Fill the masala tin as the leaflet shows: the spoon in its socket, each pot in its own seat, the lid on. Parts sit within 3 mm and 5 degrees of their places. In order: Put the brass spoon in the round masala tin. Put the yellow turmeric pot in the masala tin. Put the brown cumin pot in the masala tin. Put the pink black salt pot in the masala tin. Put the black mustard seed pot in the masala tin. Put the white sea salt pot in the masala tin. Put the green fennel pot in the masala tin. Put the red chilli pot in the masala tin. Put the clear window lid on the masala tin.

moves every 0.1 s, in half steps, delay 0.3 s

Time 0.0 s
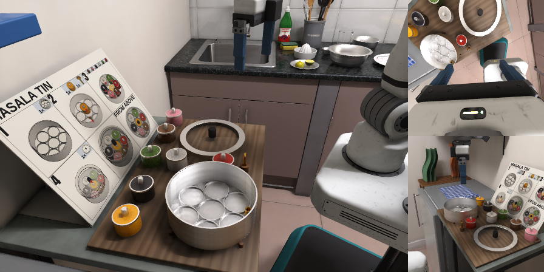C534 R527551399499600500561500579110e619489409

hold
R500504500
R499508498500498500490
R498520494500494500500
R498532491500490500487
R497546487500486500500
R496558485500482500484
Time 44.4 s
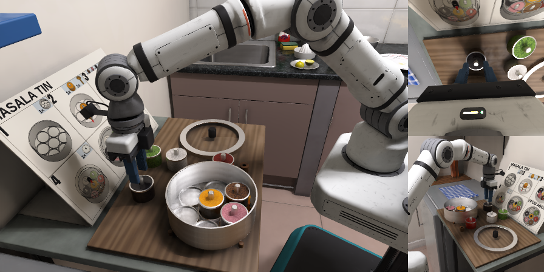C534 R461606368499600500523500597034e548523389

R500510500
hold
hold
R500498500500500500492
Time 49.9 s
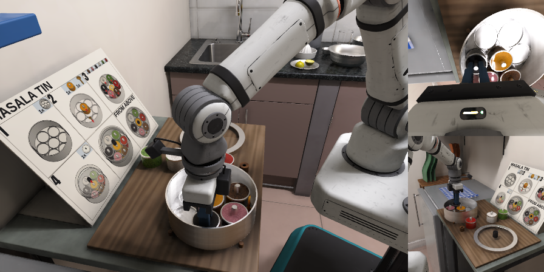C534 R498609339499600500523500597012e571508380

R500502500500500500516
hold
hold
hold
hold
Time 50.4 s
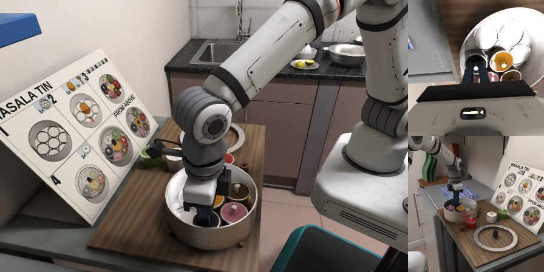C534 R499609339499600500523500597013e571508380

hold
R500496500
R500488500
R499476498
R499466498
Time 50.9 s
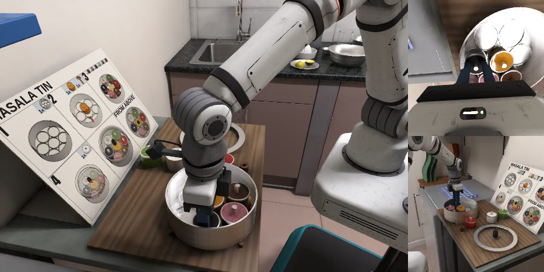C534 R498609339499600500523500597028e571508379

R499464498
R500470500
R498482501
hold
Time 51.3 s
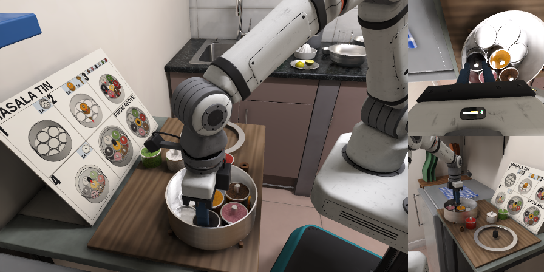C534 R498604339499600500523500597028e572507380

hold
hold
R502490499
R500482503
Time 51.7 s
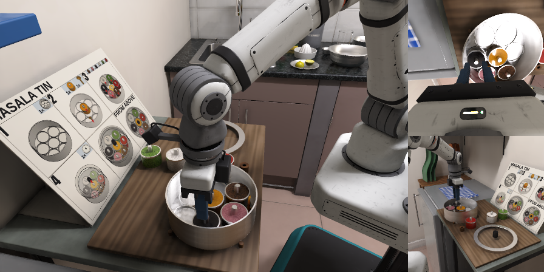C534 R498601339499600500523500597028e573506381

R496470514
R492468530
R484476555
R479490578500502500503
R472500591
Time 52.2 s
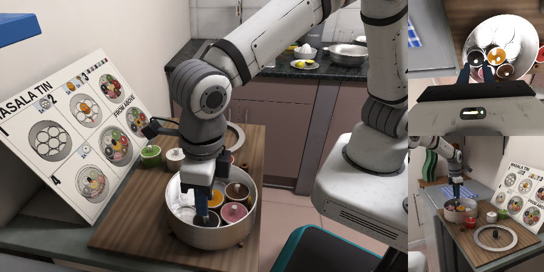C534 R498598340498600500523500597028e574505382

R468502597500500500500
R467500598
R467498598
R467498598
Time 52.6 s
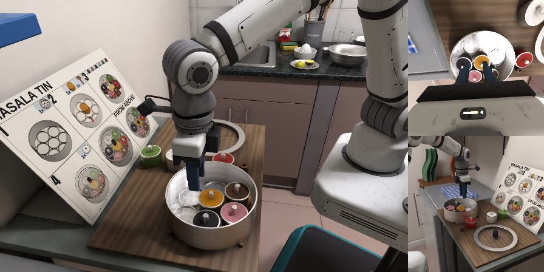C534 R494595354498600500524501597031e574503388

R466500596
R468502597502500499503
R472508594
R477526576
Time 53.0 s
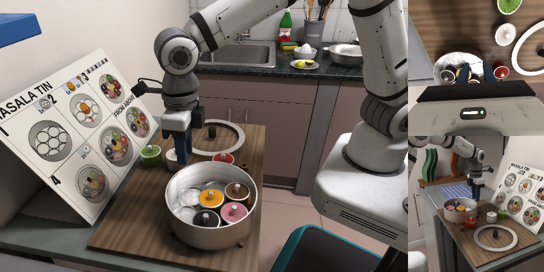C534 R487595373499600499523501597031e571503395

R481542552
R489550525
R496548508
R502538499
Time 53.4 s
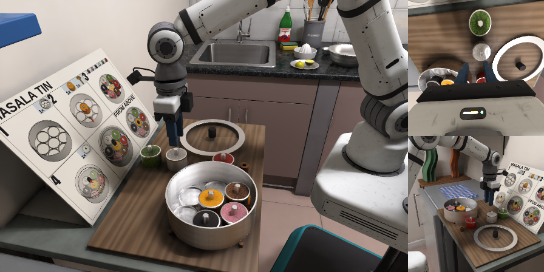C534 R480597391499600499523501597034e567505402

R502528499
R500518500
R501516502
hold
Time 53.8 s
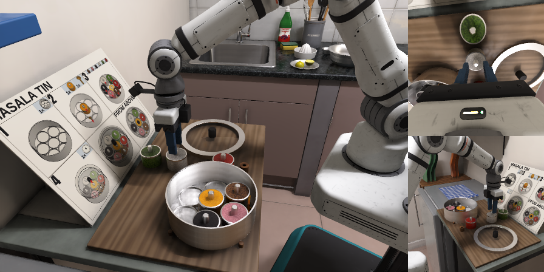C534 R479607394499600500523500597034e563508402

hold
hold
R500500500498500501492
hold
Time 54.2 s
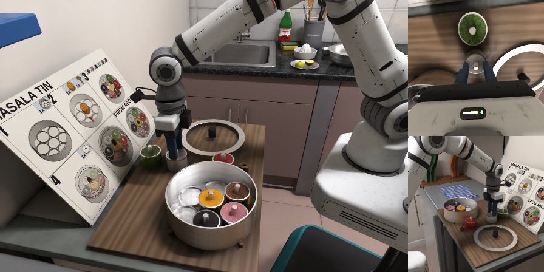C534 R479610395499600500523500597034e562509402

R500500500500500500500
R500498500500500500492
hold
R500500500500500500492
hold
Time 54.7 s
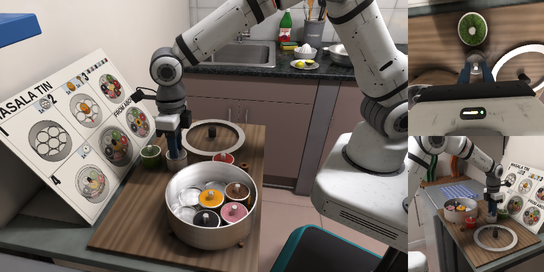C534 R479610395499600499523501597026e562509403

R502500499500500500495
hold
R500500500500500500495
hold
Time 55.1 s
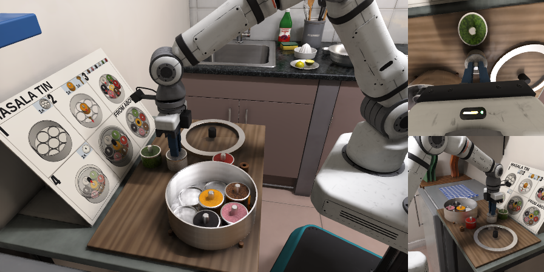C534 R479610395499600500523501597013e562509402

hold
hold
R502492499
R502482499
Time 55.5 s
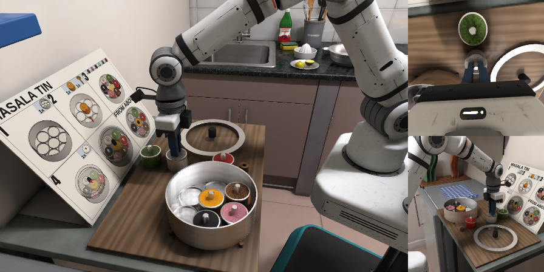C534 R479610394499600499523501597012e562509402

R500464497
R499448498
R498428501
R499416498
R501412486
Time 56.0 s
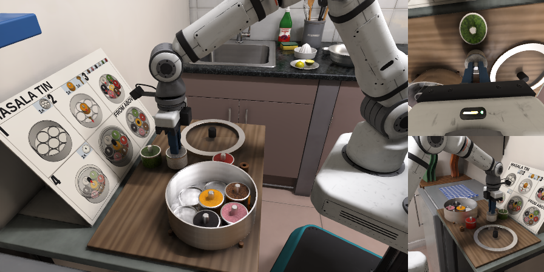C534 R479607394499600499523501597012e563508402

R504420468
R508446438
R514474413
R515496396
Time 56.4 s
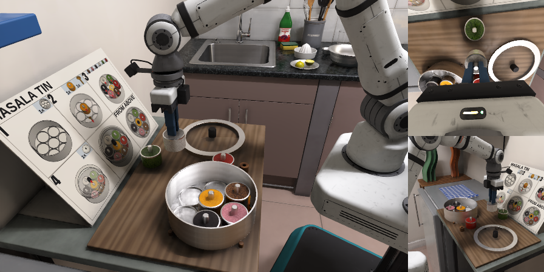C534 R479591393499600499523501597012e568505403

R517500395
R518500397
R519500398
R517502402
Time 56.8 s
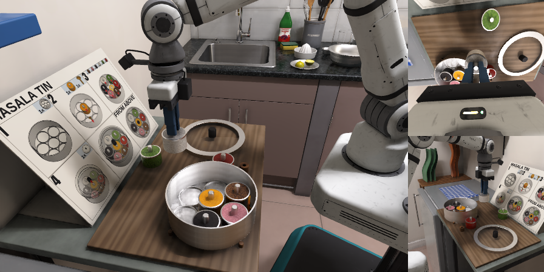C534 R482584378499600500523500597012e570504397

R514508413
R510524440
R506540466
R502546490500500500500
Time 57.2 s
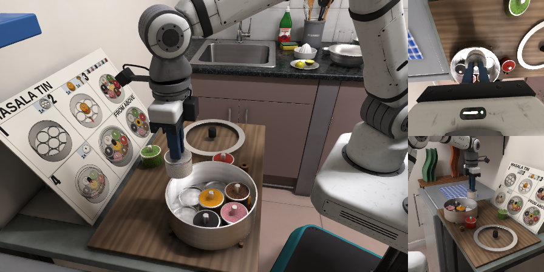C534 R485584358499600500523500597012e570505389

R502544499
R500540500
R502538499
R502536499
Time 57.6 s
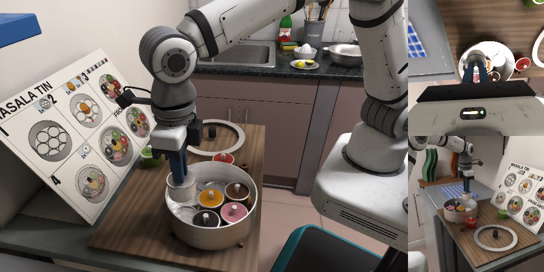C534 R487591349499600500523500597012e569507385

R503536500
R501530502
R498526501
R498520501
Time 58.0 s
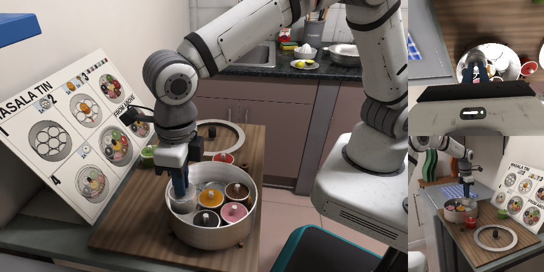C534 R487599349499600500523500597012e567509384

R501514502
R501506502
hold
hold
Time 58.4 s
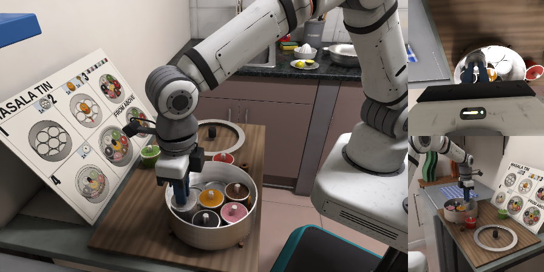C534 R487605349499600500523500597012e566510383

R498504501
R498508501
R498512501
R498512501
R500512500
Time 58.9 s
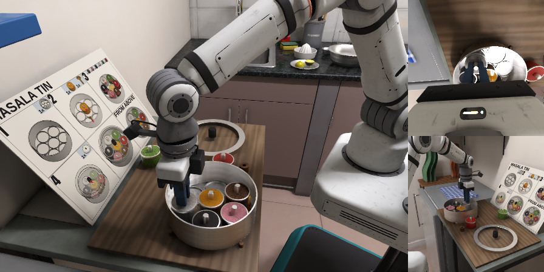C534 R487606349499600500523500597012e565510383

R500510500
hold
hold
R500504500500500500516
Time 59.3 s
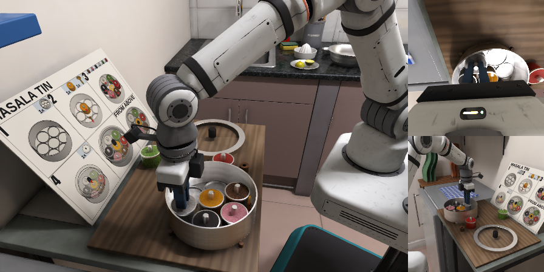C534 R487608350499600500523500597012e564511383

hold
hold
hold
hold
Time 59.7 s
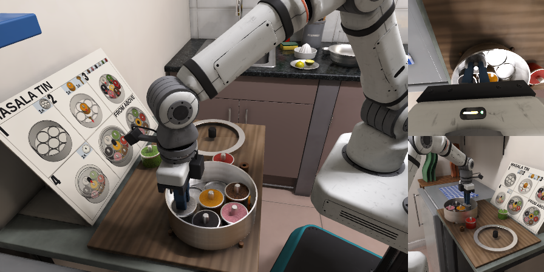C534 R487609350499600500523501597012e564511383

hold
R500498500
R500492500
R500482500
R500470500
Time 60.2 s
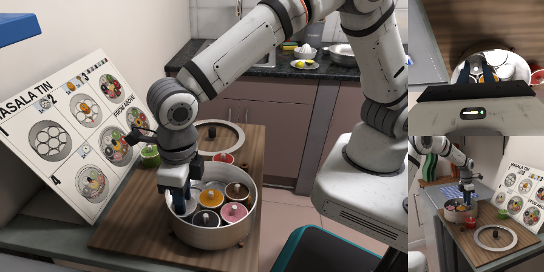C534 R487609350499600500523500597028e564511383

R500462500
R499466498
R500476500
R500488500
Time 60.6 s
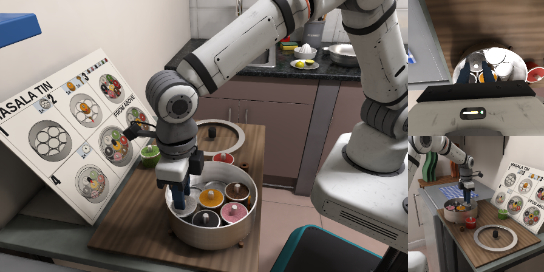C534 R487605350499600500523500597028e565510383

hold
hold
hold
R500492500
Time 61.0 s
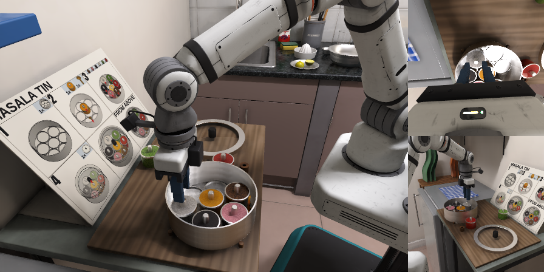C534 R487601350499600500523501597028e566509384

R500482503
R493470516
R483466535
R469476562
R458490584500500500503
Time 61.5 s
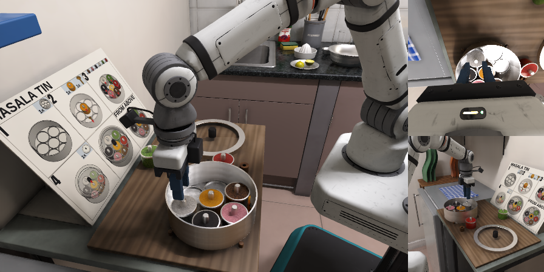C534 R486599350499600500523500597028e567509384

R453500594
R453500597500500500503
R450500596
R449500598
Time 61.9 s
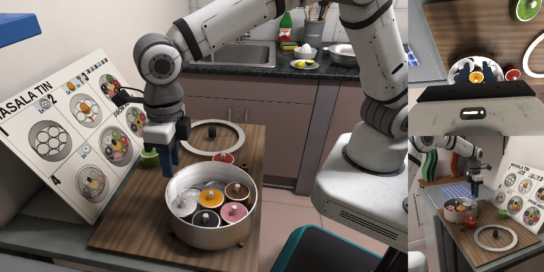C534 R480595363499600500523501597031e565509389

R449502598
R454506595
R461522585
R467538569501500502503
